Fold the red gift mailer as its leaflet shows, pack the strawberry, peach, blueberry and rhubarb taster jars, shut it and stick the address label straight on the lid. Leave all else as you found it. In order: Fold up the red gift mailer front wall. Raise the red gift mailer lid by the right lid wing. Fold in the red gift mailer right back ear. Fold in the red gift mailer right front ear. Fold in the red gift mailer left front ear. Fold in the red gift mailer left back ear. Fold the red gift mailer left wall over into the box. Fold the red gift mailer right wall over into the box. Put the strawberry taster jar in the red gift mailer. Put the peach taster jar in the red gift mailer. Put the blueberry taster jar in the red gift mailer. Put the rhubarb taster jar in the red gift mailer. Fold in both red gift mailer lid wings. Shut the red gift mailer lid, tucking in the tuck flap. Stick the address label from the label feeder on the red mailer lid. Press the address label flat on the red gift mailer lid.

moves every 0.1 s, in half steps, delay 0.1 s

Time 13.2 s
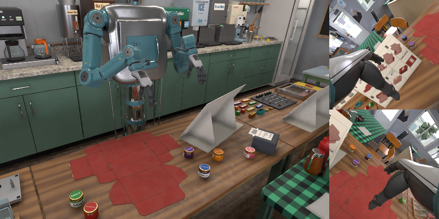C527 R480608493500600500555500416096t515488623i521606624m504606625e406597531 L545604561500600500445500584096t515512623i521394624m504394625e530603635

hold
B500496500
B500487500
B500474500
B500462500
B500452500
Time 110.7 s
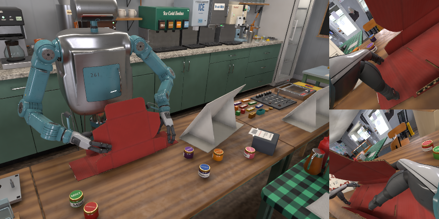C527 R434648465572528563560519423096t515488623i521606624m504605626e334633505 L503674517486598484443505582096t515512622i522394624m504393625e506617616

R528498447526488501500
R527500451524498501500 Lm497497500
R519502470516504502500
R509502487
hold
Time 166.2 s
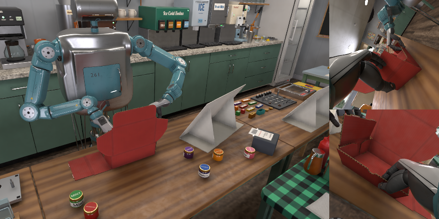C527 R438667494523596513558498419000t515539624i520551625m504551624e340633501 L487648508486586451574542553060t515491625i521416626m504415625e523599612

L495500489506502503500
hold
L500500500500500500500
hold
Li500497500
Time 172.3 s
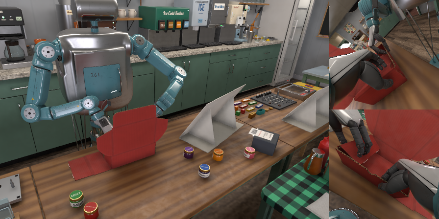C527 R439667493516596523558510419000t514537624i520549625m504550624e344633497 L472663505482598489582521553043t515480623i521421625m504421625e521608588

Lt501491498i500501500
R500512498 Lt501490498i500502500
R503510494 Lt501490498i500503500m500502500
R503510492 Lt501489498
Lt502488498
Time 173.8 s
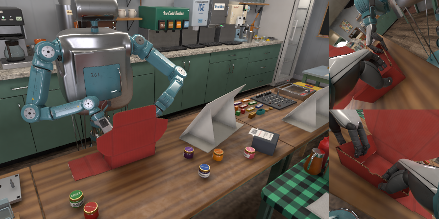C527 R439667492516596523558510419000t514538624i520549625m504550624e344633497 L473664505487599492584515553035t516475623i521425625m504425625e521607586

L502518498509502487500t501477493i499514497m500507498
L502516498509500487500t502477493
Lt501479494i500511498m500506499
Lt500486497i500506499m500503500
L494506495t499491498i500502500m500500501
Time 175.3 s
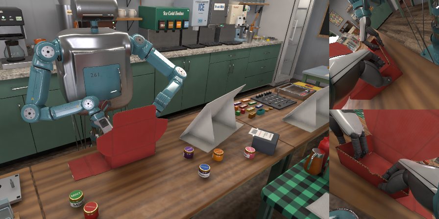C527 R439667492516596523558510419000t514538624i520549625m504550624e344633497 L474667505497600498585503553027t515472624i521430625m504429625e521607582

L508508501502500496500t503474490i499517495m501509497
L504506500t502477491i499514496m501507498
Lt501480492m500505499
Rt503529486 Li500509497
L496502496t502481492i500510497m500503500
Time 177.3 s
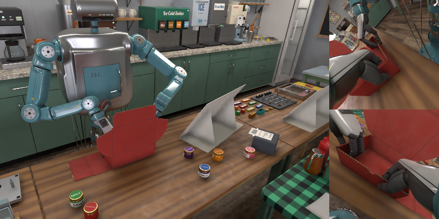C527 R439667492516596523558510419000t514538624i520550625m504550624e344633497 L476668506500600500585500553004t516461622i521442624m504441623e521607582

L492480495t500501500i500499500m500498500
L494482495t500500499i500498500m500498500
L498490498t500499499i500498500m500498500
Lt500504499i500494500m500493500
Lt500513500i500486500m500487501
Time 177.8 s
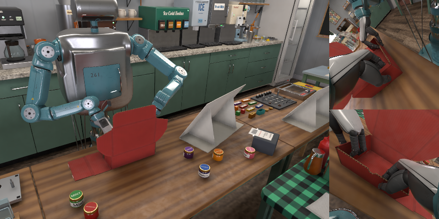C527 R439667492516596523558510419000t514538624i520550625m504551624e344633497 L475665506500600500585500553015t515468623i521437624m504437623e521606582

Lt500521500i500479500m500479501
Lt500516501i500480500m500486501
Lt500507501i500490500m500492501
L504502500i500501501m500499501
Li500506501
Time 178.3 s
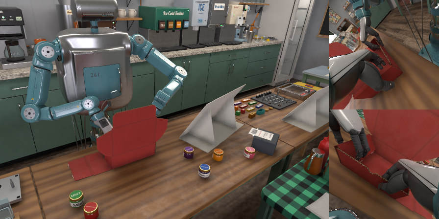C527 R439667492516596523558510419000t514538624i520550625m504551624e344633497 L475665506500600500585500553056t515487624i521414625m504417625e521606582

L502502500i500506500
Li500504500m500501500
Li500504500m500501500
Ri499482490m500498499 Lm500501500
L502504498t500496500i501500500m500506500
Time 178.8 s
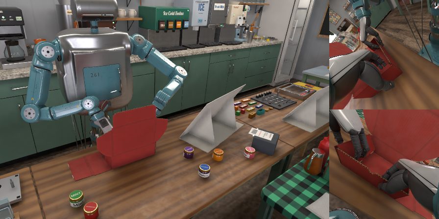C527 R439667492516596523558510419000t514538624i520550625m504551624e344633497 L475665506500600500585500553052t515486625i521419625m504418625e521606582

L502510498i500499500m500511500
L502514498t500491500m500505500
L504516500t500489500m500498500
L504514500t500496500
L504514502t500496500
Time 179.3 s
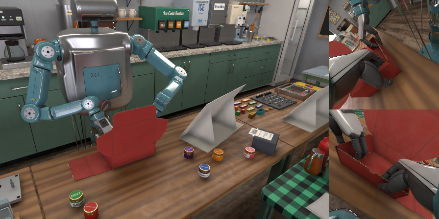C527 R439667492516596523558510419000t514539623i520550625m504551624e344633497 L476668506500600500585500553041t515476625i521418625m504422626e521607582

L504510502t500496500
Lt500496500
L502506500t500496500
L500510500t500496500
L500516500t500496500
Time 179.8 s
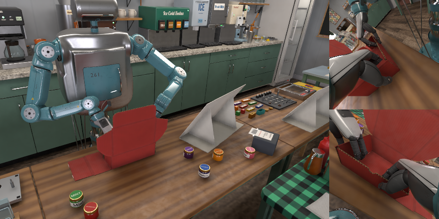C527 R439667492516596523558510419000t514539623i520550625m504551624e344633497 L476670506500600500585500553037t515471625i521418625m504420626e521607583

L500518500t500497500
L500518498t500497500
L500518498t500496500
L500514500
Lt499496500
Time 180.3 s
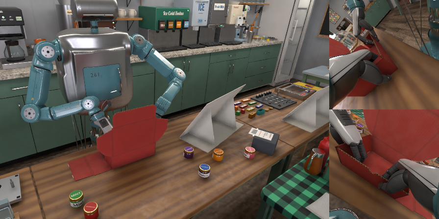C527 R439667492516596523558510419000t514539623i520550625m504551624e344633497 L476674506500600500585500553031t516466625i521418625m504420626e519609582

L502504500t499498500
Lt501491496i500507499m500504499
Lt502480491i500515498m500508498
Lt502482493i500513499
R500510504 L496498496t500496499i500501500m500499500
R497512506 L491490493t499504502i500492501m500494502
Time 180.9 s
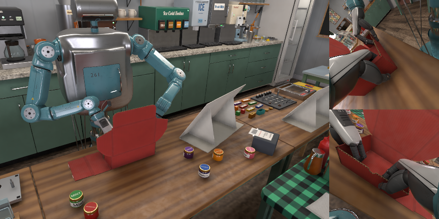C527 R439667492516596523558510419000t514539623i520550625m504551624e344633497 L476674506499600500585501553020t516461623i521426625m504426624e519609582

L489480491t500505502i500491501m500493502
L489470491t500503500i500493500m500494500
L491468493t500501500i500496500m500496500
L490470495t500503499i500494500m500494500
L494480495t500508498i500497500m500495500
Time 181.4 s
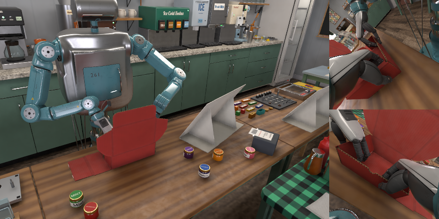C527 R439667492516596523558510419000t514539623i520551625m504552624e344633497 L474669505500600500585500553040t515472626i521416625m504416625e520608581

Lt500513498i500500499
Lt500512498i500502500m500500499
Lt500502499i500501500m500506500
Lt500501500m500511500
Lt501496500i500504500m500500501
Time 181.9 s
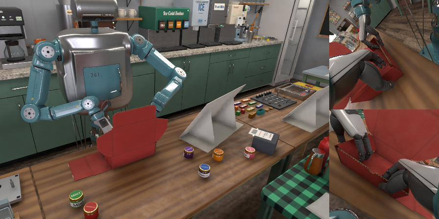C527 R439667492516596523558510419000t514539623i520551625m504552624e344633497 L473667504500600500585500553056t515485624i521414625m504413625e520608580

Lt501494500i500505500m500498500
Lt500493500i500506500m500498499
Lt500494500m500501499
L504500500t500496500i500505500m500502500
L506500503t500495499i500505500m500503500
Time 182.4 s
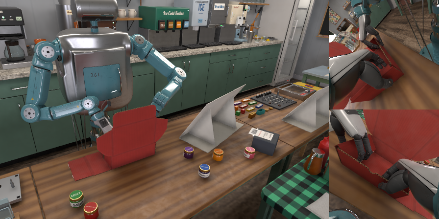C527 R439667492516596523558510419000t514539623i520551625m504552624e344633497 L473667504500600500585500553046t515478624i521419625m504416625e520608580

L506502503t500494499i500506500m500503500
L506504503t500495499m500503499
L504504502t500495500i500505500m500503500
L504504502t500495499i500506499m500503500
L506504503t500495499i500507499m500503500
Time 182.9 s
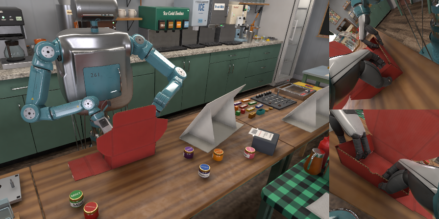C527 R439667492516596523558510419000t514539623i520551625m504552624e344633497 L475667505500600500585500553036t516473623i521423626m504420625e520607581

L506506503t500493499i500507499m500504500
L506506503t501493499i499507499m500504500
L504506502t501493499i499507499m500504500
Lt501493498i500508498m500504499
Lt500492498i500508498m500504499
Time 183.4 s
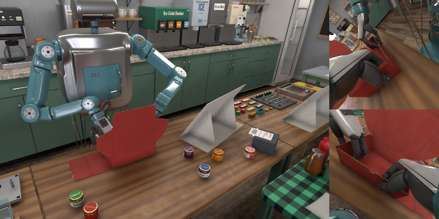C527 R439667492516596523558510419000t514539623i520551625m504552624e344633497 L476668506500600500585500553022t516466622i521430625m504426625e520607582

Lt500491498i500508499m500504500
Lt500491498i500507499m500503500
Rt504527487m500496498 L498500498t501489497i500507499m500503500
Lt501488496i500507498m500504499
Lt501486495i500507498m500504499
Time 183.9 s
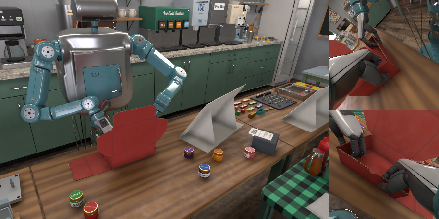C527 R439667492516596523558510419000t514539623i520551625m504551624e344633497 L476669506500600500585500553013t516462622i521437624m504431624e521607582

Lt501485495i500507498m500504499
Lt501484494i499507498
Lt501483494i499507498m500503500
Lt502482493i499508498m500503500
Lt502481492i500510497m500503499
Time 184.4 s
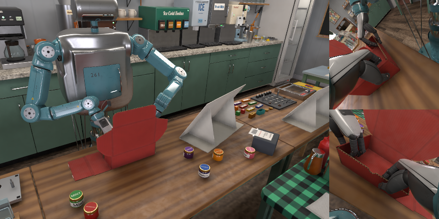C527 R439667492516596523558510419000t514539623i520551625m503551624e344633497 L476669506500600500585500553006t516460622i521440623m504437623e521607583

Lt502479491i500511496m500503499
Lt502478490i500512495m500503499
hold
Lt502477489i499513495
Li499512495
hold
L494504495
L496510496m500503499
L496516496
L496520498
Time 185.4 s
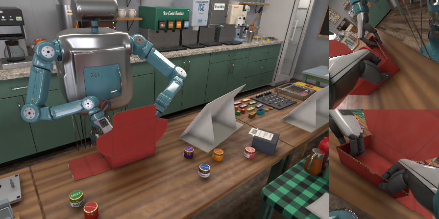C527 R439667492516596523558510419000t514539623i520551625m503551624e344633497 L477669506500600500585500553003t516459622i521441624m504440623e521607583

L498526498
L498530498e495506493
L498534498
L500538498
hold
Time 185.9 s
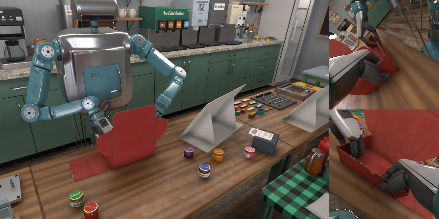C527 R439667492516596523558509419000t514539623i520551625m503552624e344633497 L477671506500600499585501553003t516459622i521441623m504440622e520607582

L498526500
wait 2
L496518500t502484493i499509497m500502499
L496512498t500495498i500503499m500501500
L494506495t500501500i500499500m500499500
L492500495t500501500i500498500m500498500
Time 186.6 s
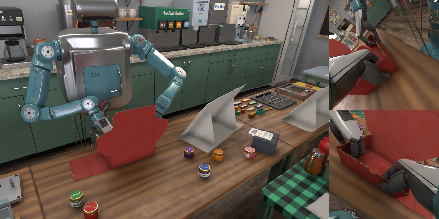C527 R439667492516596523558510419000t514539623i520551625m503552624e344633497 L477671506500600500585500553005t516461622i521441623m504440622e520608582

L494498497t500500499i500497500m500497500
L496498498t500500499i500498500m500497500
Lt500506500i500493501m500493501
Lt500511501i500489502m500492502
Lt500513501i501488502m500493502
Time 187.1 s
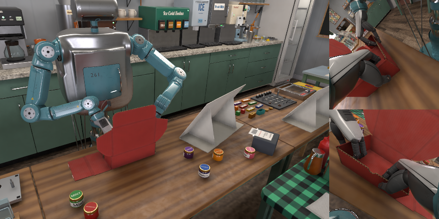C527 R439667492516596523558510419000t514539623i520551625m503552624e344633497 L475671505500600500585500553019t515468623i521434624m504433623e520608581

Lt500508501i501491501m500495502
Lt500503500i500499500m500497501
Li500503500m500497501
Lt500499500i500506500
L500500500t500497501i500503500m501500500
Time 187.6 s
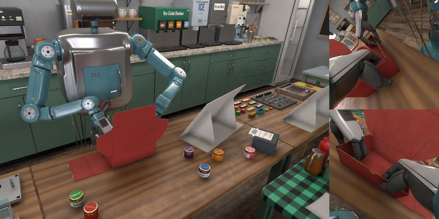C527 R439667492516596523558510419000t514539623i520551625m503552624e344633497 L476671505500600500585500553036t515477624i521426625m504426626e520608581

L494494501t500499500i500501499m500502499
L492490503t500495499i500503499m500503499
L495492506t500492498i500505499m500504499
L499496508t500496499i500503500m500502500
L503498510t500496499i499504499
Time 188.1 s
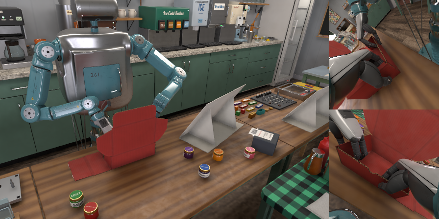C527 R439667492516596523558510419000t514539623i520551625m503552624e344633497 L474669506500600500585500553026t515471623i521430625m504429625e520607582

L503498508m500501500
Rt502527487m501496499
Lt500496500i500505500m500503500
hold
L502500500i500505500m500503500
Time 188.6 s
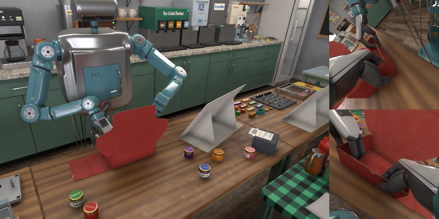C527 R439667492516596523558510419000t514539623i520551625m504552625e344633497 L475669508500600500585500553020t516467622i521432625m504431625e521607583

Lt500497499i500506499m500504499
Lt500496499
Li500505499
Lm500502500
Lt500497499i500504499
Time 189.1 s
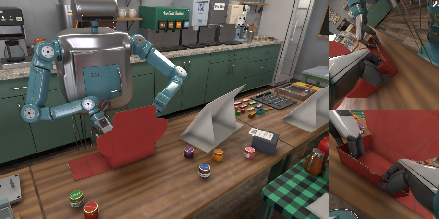C527 R439667492516596523558510419000t514539623i520551625m504552625e344633497 L475669508500600500585500553014t516464622i521436625m504435624e521607583

L500498498t500496499m500502500
Li500504499
hold
Lt500496499
Lt500495499m500501500
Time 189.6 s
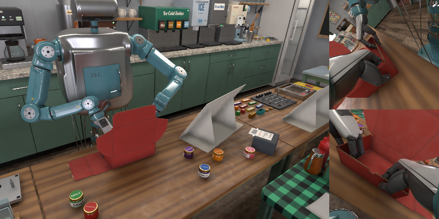C527 R439667492516596523558510419000t514539623i520551625m504552625e344633497 L475669508500600500585500553011t516464622i521438624m504437624e521607583

Rt502524490i499482492
R500508504t501512496i500492497m500498499 Lm500501500
R500502504t500499500i500500499m500501500 Lm500502500
Ri500501500 Lt500494499i500503500
R502502502t500499499i499502500m500502500 L498500500
Rt500499499i500502500m500503500 Li500504499
Rt500497500i500504500m500504500 Lt501494498i500504499m500502499
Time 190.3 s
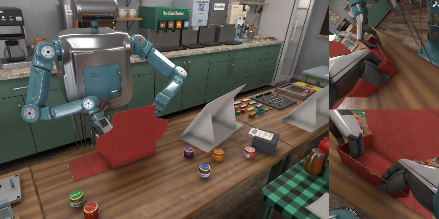C527 R439667493515596524558511419002t514536624i520553625m504553625e344633497 L475669507500600500585500553009t516463623i521438625m504438625e521607583

Rt501490501i500513500m500511501 L500500500i500504499m500503499
Rt501492501m500510501 Li500504499
Rt501496500i501508500 Lt500496499
R500498500t500499500m500503500 Lm500501500
hold
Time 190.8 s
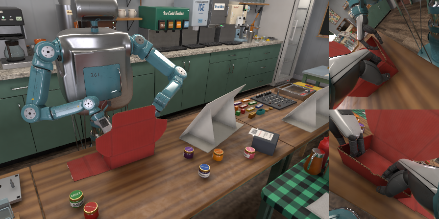C527 R439667493515596524558511419022t515528624i521565625m504564625e344633497 L475668507500600500585500553006t516461622i521440625m504439624e521607583

Lt500495499i500504499m500502500
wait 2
Lt500494498i500505499m500503499
R500490500
R500458500
R502432498498498500500t500501500i500501500
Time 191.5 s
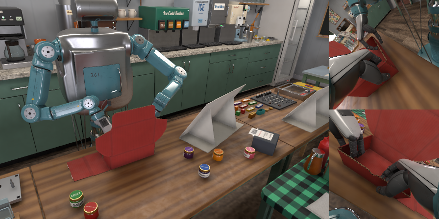C527 R439666493515596524558511419023t515527624i521566625m504566625e345633497 L475668507500600500585500553005t516460623i521440625m504440625e521607583

R506436497496492502500t501505499i500498499m500498499e529494471
R513454493491484505500t500502500i500498500m500499500
R519474492487478507500t500503500i500499500m500499500
R523486490485474507500t500498501i500502501
R523492488483472506500t500499500i500501500
